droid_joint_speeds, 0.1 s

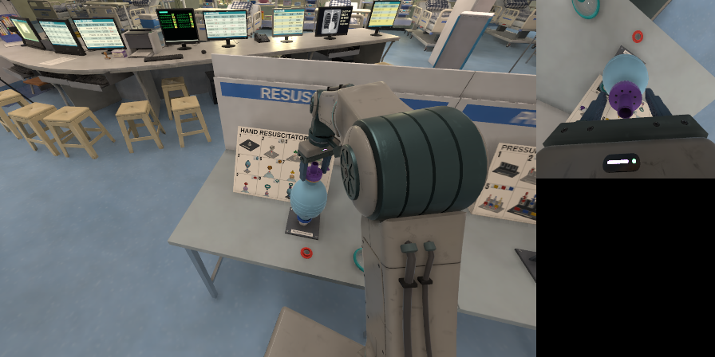R joints -50 24 -27 90 12 68 150, 508 260 282, 0 0 -100, -77 64 0, 70. Torso joints 481. Base. Camera -2 185 736, 65 30 -69, 42 -91 0

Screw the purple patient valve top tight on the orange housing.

[-0.01, -0.02, 0.00, 0.02, -0.01, -0.01, 0.01, 0.38, -0.001, 0.000, 0.000, 0.00]
